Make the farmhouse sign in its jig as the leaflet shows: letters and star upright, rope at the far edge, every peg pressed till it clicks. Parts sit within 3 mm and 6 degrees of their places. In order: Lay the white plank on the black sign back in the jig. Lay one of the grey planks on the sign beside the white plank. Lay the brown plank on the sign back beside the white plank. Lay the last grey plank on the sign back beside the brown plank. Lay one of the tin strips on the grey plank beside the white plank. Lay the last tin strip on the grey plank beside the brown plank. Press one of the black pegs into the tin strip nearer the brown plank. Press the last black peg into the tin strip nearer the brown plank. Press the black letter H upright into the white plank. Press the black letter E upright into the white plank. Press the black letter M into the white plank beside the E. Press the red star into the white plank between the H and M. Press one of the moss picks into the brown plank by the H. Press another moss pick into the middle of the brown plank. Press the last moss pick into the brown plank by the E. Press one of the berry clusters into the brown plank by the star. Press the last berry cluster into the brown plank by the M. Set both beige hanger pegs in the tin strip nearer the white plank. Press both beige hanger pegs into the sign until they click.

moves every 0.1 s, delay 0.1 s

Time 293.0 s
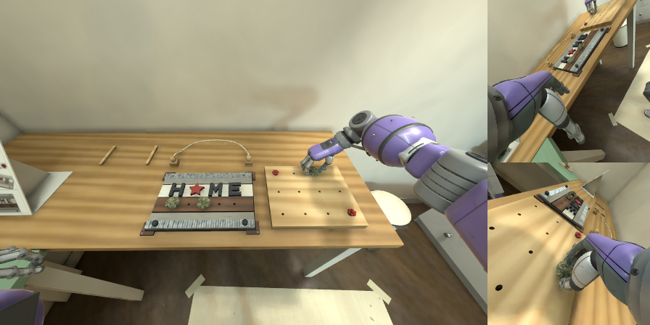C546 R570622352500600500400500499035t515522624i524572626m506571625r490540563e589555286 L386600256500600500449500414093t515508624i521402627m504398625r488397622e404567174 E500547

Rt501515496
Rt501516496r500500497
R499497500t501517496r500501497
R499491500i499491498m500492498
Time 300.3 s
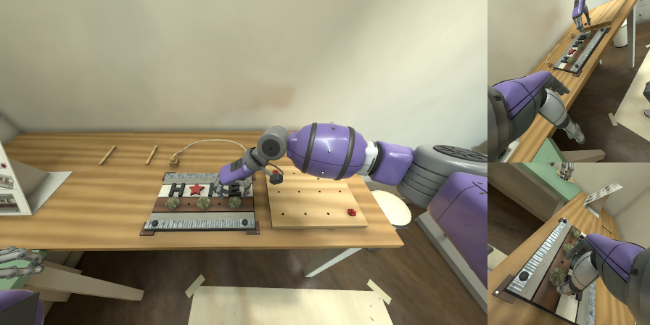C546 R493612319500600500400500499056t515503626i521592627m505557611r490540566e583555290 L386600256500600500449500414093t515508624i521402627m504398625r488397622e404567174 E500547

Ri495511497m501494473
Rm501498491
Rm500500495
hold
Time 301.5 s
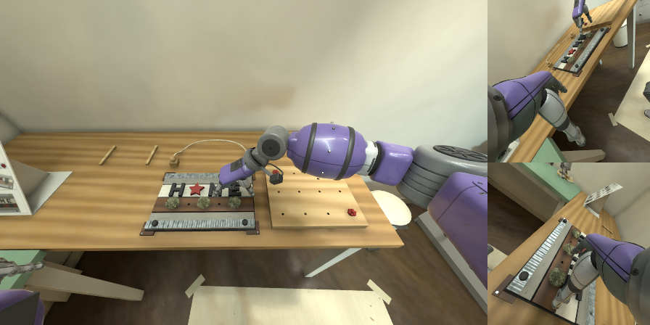C546 R493612319500600500400500499072t515488623i515605624m506544575r490540566e583555290 L386600256500600500449500414070t515512623i516398625m506456580r490460571e404567174 E500547

Lm500500494
hold
R508500499500502500500t500510502i500495502
R522499498500504500500t500515502i500489502
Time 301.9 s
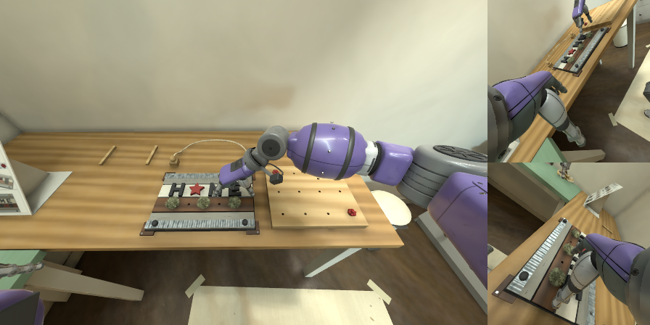C546 R494612319500600500400500500069t515490624i515604624m506544575r490540566e584555290 L386600256500600500449500414070t515512623i516398625m506456574r490460566e404567174 E500547

R536498497500506500500t500514500i500489501e531493484
R546499495500508500500t500510500i500488500e538491477
R551500495500509500500t500509500i500490500
R554501494500509500500t500512500i500489500
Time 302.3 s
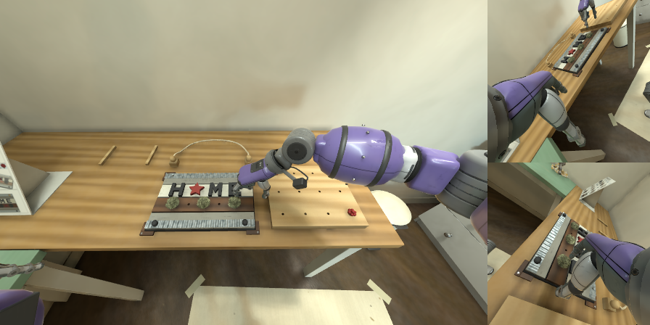C546 R512612317500600500401500511045t515507625i515588626m506544575r490540566e599552280 L386600256500600500449500414070t515512623i516398625m506456574r490460566e404567174 E500547

R554500494500509500500t500511500i500489500
R555500494499509500500t500510500i500489500
R556500495499509500500t500502500i500496500m500500499
R555500495500509500500t500512498i501488498m500500497r500500498e526485463
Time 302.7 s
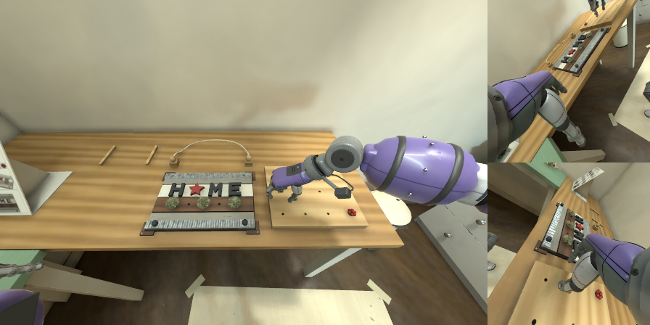C546 R536612315500600500403500524027t515518625i515576626m506544574r490540566e614548264 L386600256500600500449500414070t515512623i516398625m506456574r490460566e404567174 E500547

R554500495500509499500t500501500i500497500m501500500r500501500
R554500495500509499500t500505499i500493499m500500501r500501500
R555501494499509500500t500497501i499503501r500500501
R555500494499509500500t500498500
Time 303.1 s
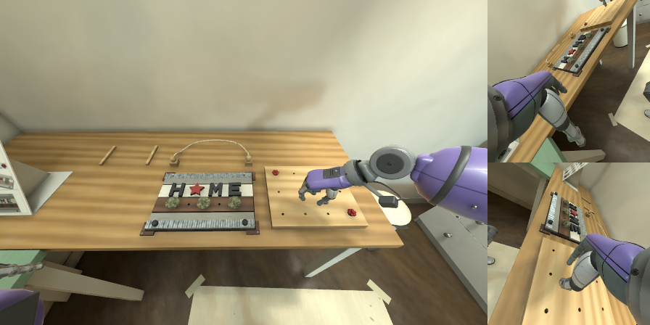C546 R559612312500600500407500537019t515523624i515570625m506544574r490541566e622543248 L386600256500600500449500414070t515512623i516398625m506456574r490460566e404567174 E500547

R555500495500510500500
R552500495500509500500i500501500
R548501495500508500500
R540502496500507499500
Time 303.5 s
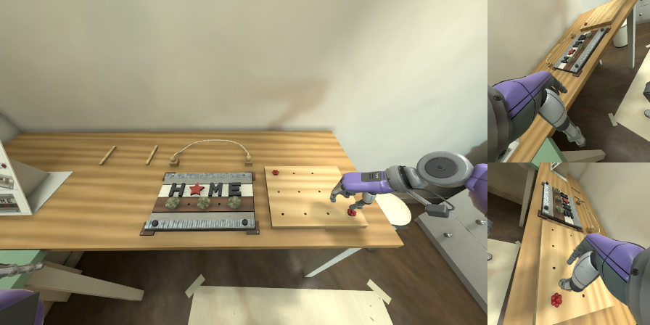C546 R581612310500600500413499549023t515521624i515573626m506544574r490540566e626537236 L386600256500600500449500414070t515512623i516398625m506456574r490460566e404567174 E500547

R528502498500505499500
R512501499
hold
hold
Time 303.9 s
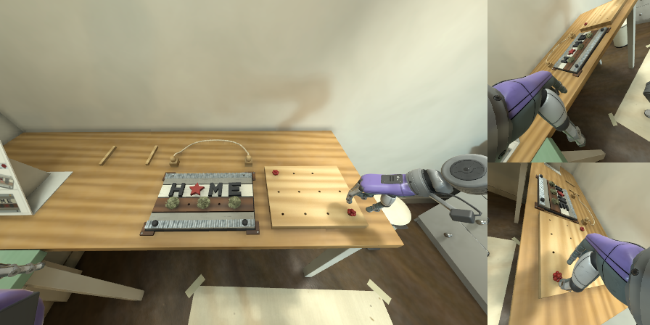C546 R588612309500600500415500553023t515521624i515573626m506544574r490540566e626536233 L386600256500600500449500414070t515512623i516398625m506456574r490460566e404567174 E500547

R500500500
hold
R500501500 Lt500496501i499500500
R500508500
R499518500499500500500 Li500499500
R499520500
R500517501
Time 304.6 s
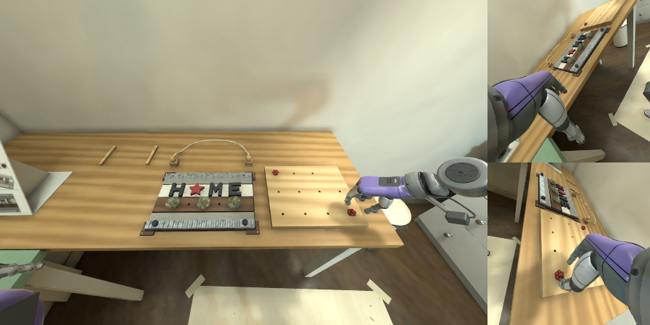C546 R588617309500600499415501553023t515521624i515573626m506544574r490540566e626538235 L386600256500600500449500414066t515508624i515399625m506456574r490460566e404567174 E500547

R500513500
R500511500
R500507500
R500503500
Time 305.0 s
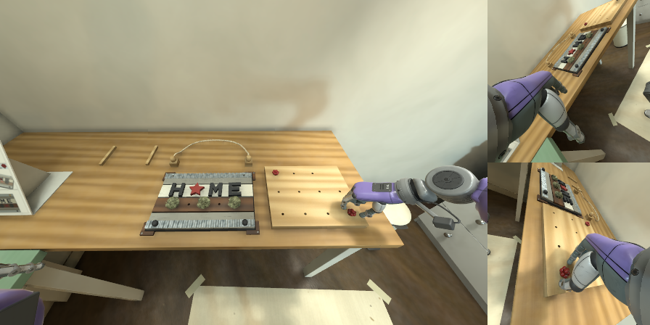C546 R588622310500600500415501553023t515521624i515573626m506544574r490540566e626540237 L386600256500600500449500414066t515508624i515399625m506456574r490460566e404567174 E500547

hold
Rt500501500i500497500
Rt500505500i500494500
Ri500494500
